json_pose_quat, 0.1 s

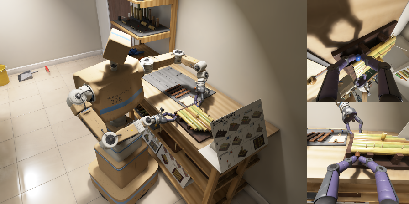R 346 234 55, 26 94 -24, 96 -27 0, 3, tips 0 -10 146, 0 9 146. L 403 448 57, 34 -62 -71, 79 -22 57, 9, tips 0 14 146, 0 -12 146. Base. Camera 982 -679 1010, -54 59 -60, 74 68 1
{"right": {"position": [0.346, 0.234, 0.055], "rotation": [0.372, -0.627, -0.477, -0.491], "gripper": 0.003, "thumb": [0.000, -0.010, 0.146], "index": [0.000, 0.009, 0.146]}, "left": {"position": [0.403, 0.448, 0.057], "rotation": [0.381, 0.781, 0.494, -0.023], "gripper": 0.009, "thumb": [0.000, 0.014, 0.146], "index": [0.000, -0.012, 0.146]}, "base": [0.000, 0.000, 0.000]}

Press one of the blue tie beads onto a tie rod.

{"right": {"index": [0.000, 0.010, 0.146]}, "left": {"position": [0.402, 0.444, 0.057], "rotation": [0.381, 0.781, 0.494, -0.024], "gripper": 0.000, "thumb": [0.000, 0.005, 0.142], "index": [0.000, 0.001, 0.141]}}
